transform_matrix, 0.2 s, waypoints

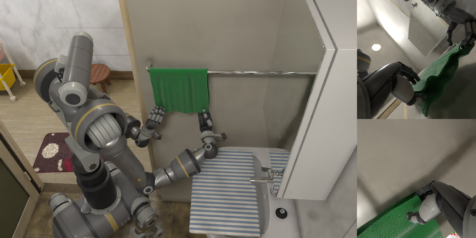R 566 -223 1044, 26 67 69, 62 43 -65, 30, tips 13 18 104, 18 60 105, 3 61 105, -10 60 102, -23 61 92. L 422 -78 1043, 75 28 60, 23 74 -63, 30, tips 13 -17 104, 18 -60 105, 4 -60 105, -10 -60 102, -23 -61 92. Camera -150 -969 2064, 42 55 -72, 76 -64 -5
right matrix: 0.739 0.622 0.258 0.566 -0.600 0.432 0.673 -0.223 0.307 -0.653 0.693 1.044; gripper: 0.030; thumb: 0.013 0.018 0.104; index: 0.018 0.060 0.105; middle: 0.003 0.061 0.105; ring: -0.010 0.060 0.102; little: -0.023 0.061 0.092
left matrix: 0.622 0.229 0.749 0.422 -0.610 0.741 0.281 -0.078 -0.490 -0.632 0.600 1.043; gripper: 0.030; thumb: 0.013 -0.017 0.104; index: 0.018 -0.060 0.105; middle: 0.004 -0.060 0.105; ring: -0.010 -0.060 0.102; little: -0.023 -0.061 0.092

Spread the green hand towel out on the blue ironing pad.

right gripper: 0.022; thumb: 0.013 0.022 0.104; index: 0.018 0.055 0.105; middle: 0.003 0.056 0.105; ring: -0.010 0.055 0.102; little: -0.023 0.056 0.092
left gripper: 0.022; thumb: 0.013 -0.021 0.104; index: 0.018 -0.055 0.105; middle: 0.004 -0.055 0.105; ring: -0.010 -0.055 0.102; little: -0.023 -0.056 0.092
